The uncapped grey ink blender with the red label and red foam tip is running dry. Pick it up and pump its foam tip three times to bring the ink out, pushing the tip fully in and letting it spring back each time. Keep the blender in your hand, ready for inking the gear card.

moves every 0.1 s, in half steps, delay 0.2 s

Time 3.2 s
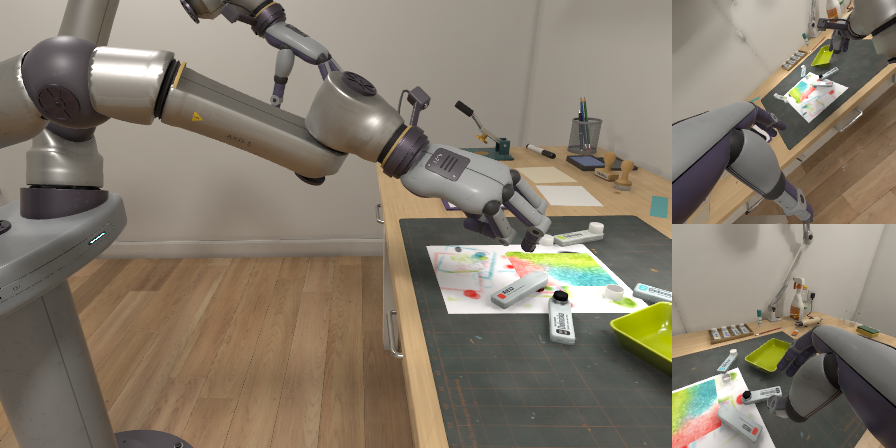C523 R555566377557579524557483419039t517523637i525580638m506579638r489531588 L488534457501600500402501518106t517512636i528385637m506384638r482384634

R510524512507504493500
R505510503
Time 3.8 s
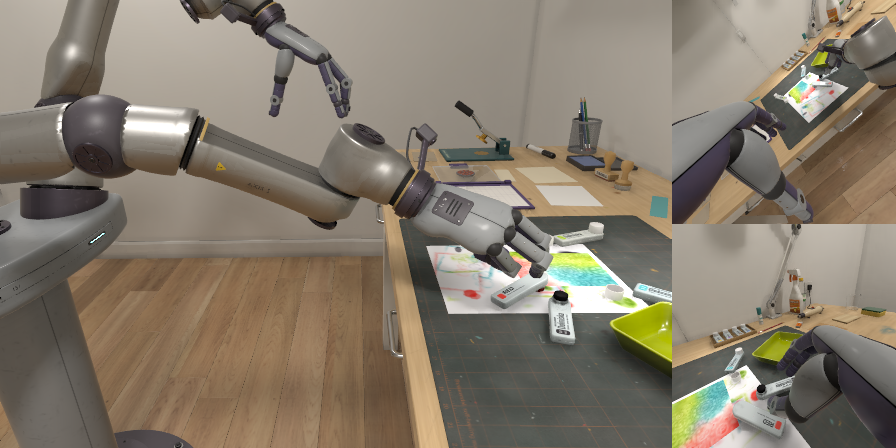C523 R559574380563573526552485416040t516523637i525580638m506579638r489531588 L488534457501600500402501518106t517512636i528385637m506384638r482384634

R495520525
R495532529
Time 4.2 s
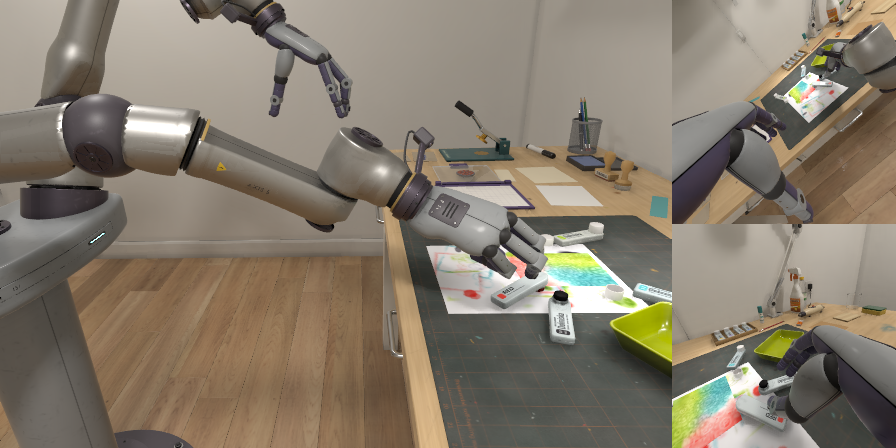C523 R558577384563573526553485416040t516523637i525580638m505579638r489531588 L488534457501600500402501518106t517512636i528385637m506384638r482384634

R500542508
R501538504
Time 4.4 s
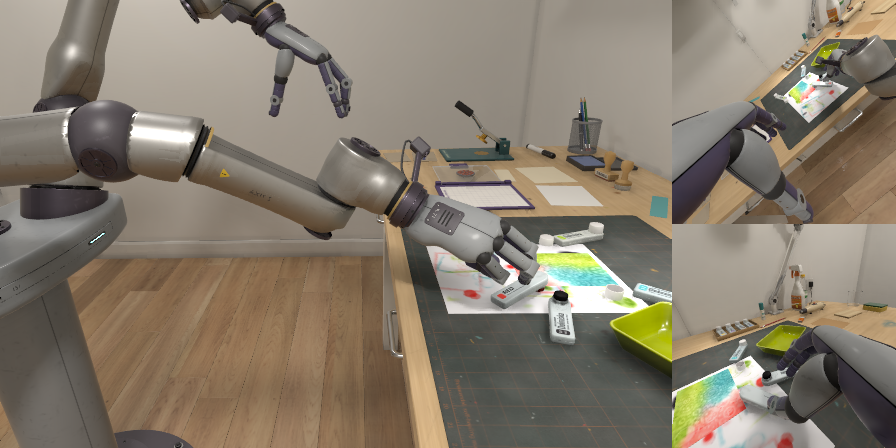C523 R558582387563573527553485417040t516523637i525580638m505579638r489531588 L488534457501600500402501518106t517512636i528385637m506384638r482384634

R500530502
R500522500
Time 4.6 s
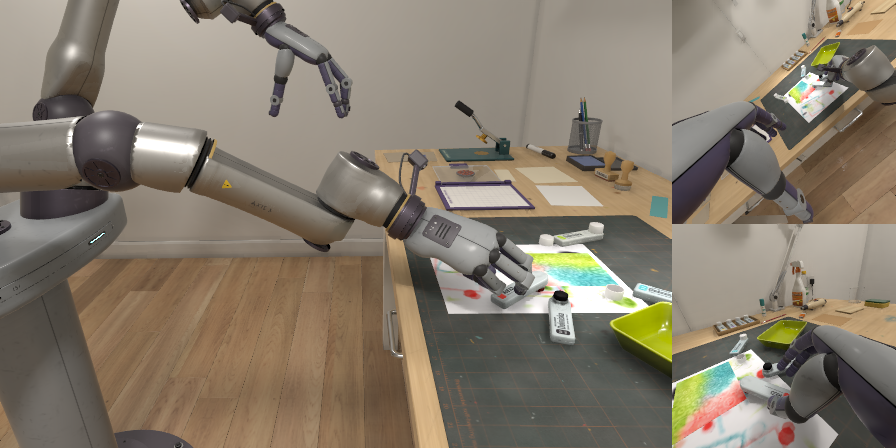C523 R558587387563573527553485417040t516523637i525580638m505579638r489531588 L488534457501600500402501518106t517512636i528385637m505384638r482384634

R500516500
hold
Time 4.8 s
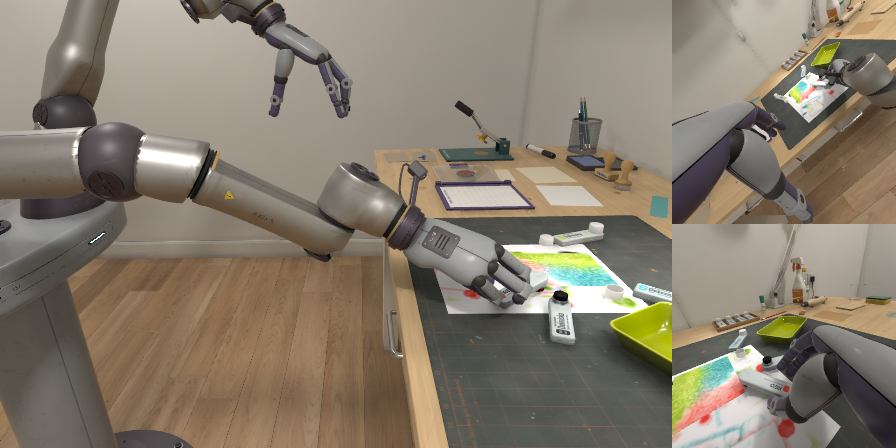C523 R558590387563573527553485417040t516523637i525580638m506579638r489531588 L488534457501600500402501518106t517512636i528385637m506384638r482384634

hold
R500500500
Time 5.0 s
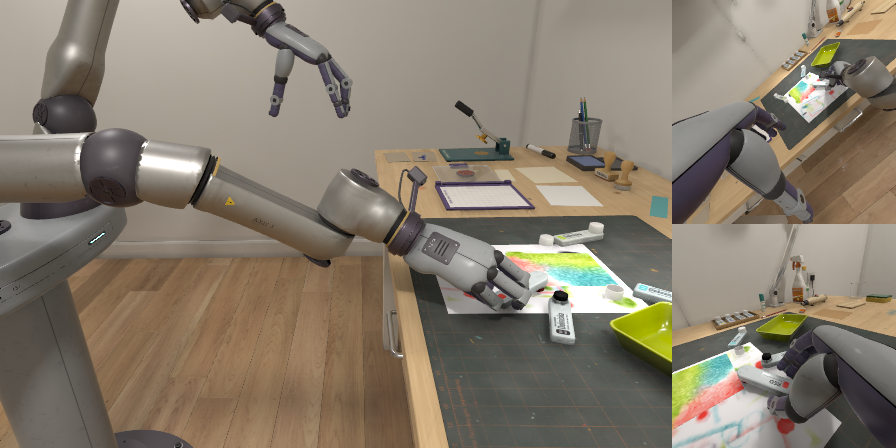C523 R558591387563573527553485417040t517523637i525580638m506579638r489531588 L488534457501600500402501518106t517512636i528385637m506384638r482384634

hold
Rt500503500i500498500m500498500
Rt500505500i500496500m500495500
Ri500496500
Rt500504500i500496500m500495500
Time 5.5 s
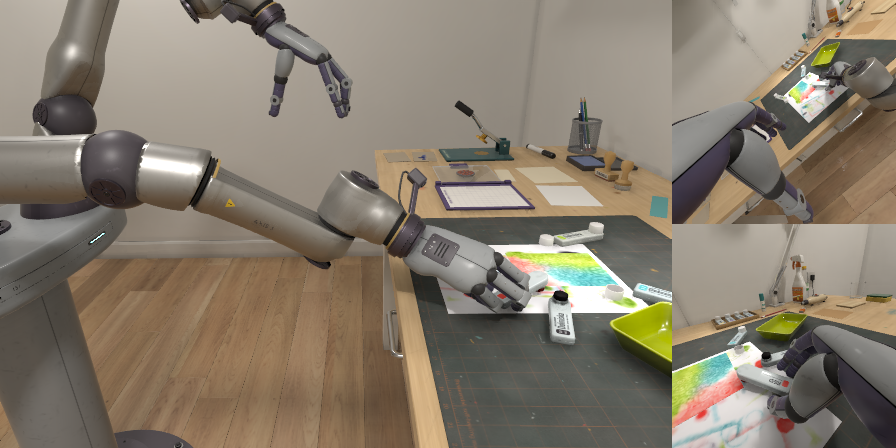C523 R558591387563573527553485417038t517524637i525579638m506579638r489531588 L488534457501600500402501518106t517512636i528385637m505384638r482384634

Rt500504500i500496500m500495500
Ri500496500m500495500
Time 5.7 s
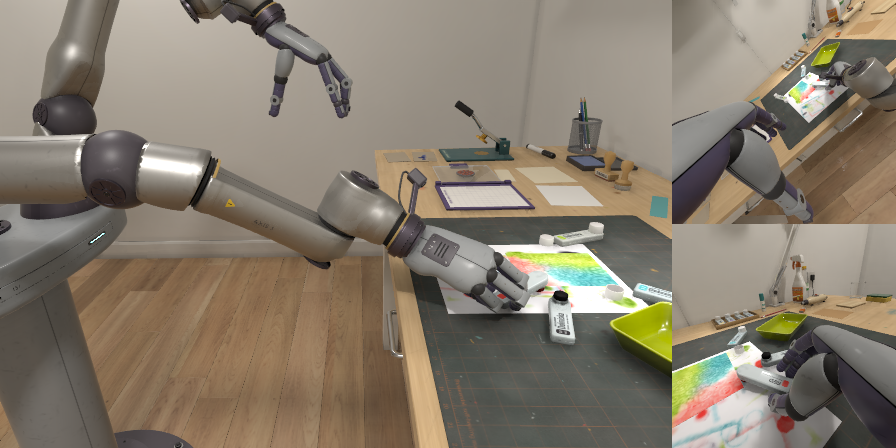C523 R558591387563573527553485417031t517528637i525576638m506575638r489531588 L488534457501600500402501518106t517512636i528385637m506384638r482384634

Rt500504500i500496500m500495500
Rt500499500i500496500m500501500
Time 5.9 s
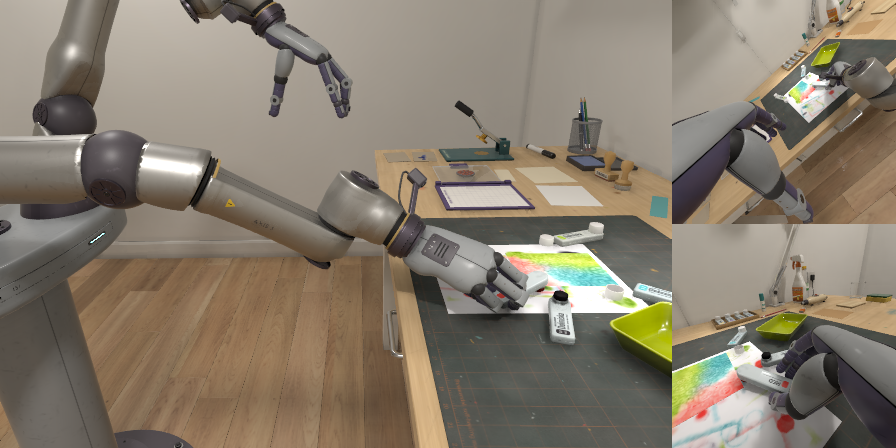C523 R558591387563573527553485417026t517530637i524573638m505572638r489531588 L488534457501600500402501518106t517512636i528385637m506384638r482384634

Ri500496500m500501500
Ri500496500
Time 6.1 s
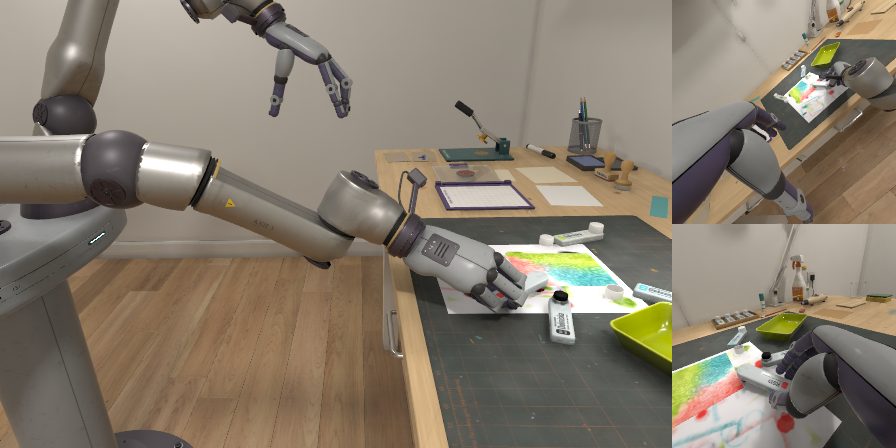C523 R558591387563573527553485417024t517530637i524571638m505571638r489531588 L488534457501600500402501518106t517512636i528385637m505384638r482384634

Ri500496500
Rt500503500i500499500m500499500
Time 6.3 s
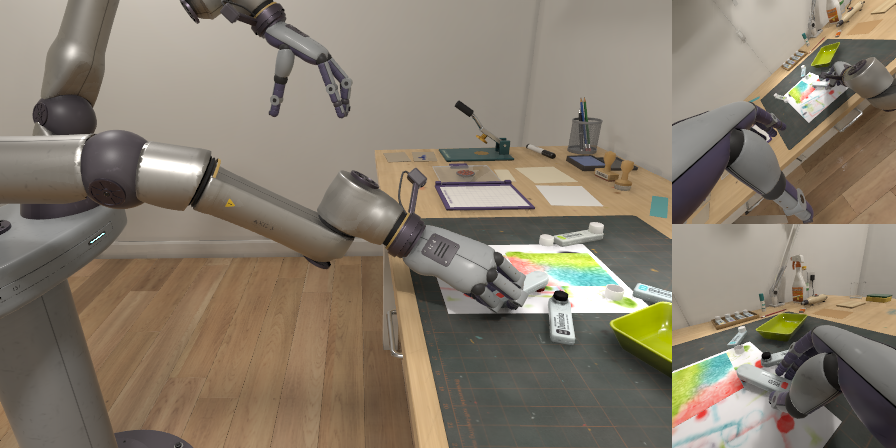C523 R558591387563573527553485417024t517529637i524569638m505572638r489531588 L488534457501600500402501518106t517512636i528385637m506384638r482384634

Rt500507499i500498499m500497499r500499497
Rr500498495
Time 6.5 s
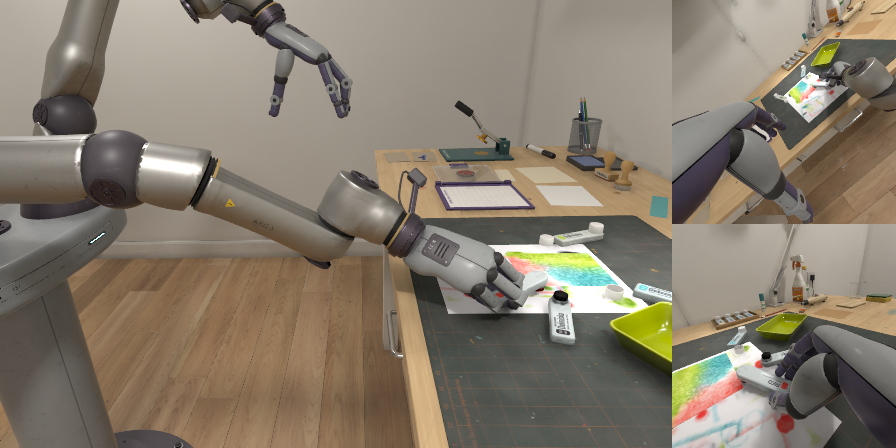C523 R558591387563573527553485417024t517529637i524567638m505572638r489531588 L488534457501600500402501518106t517512636i528385637m506384638r482384634

Rt500507499i500497499m500496499
R496494499t500507498m500495498r500499495
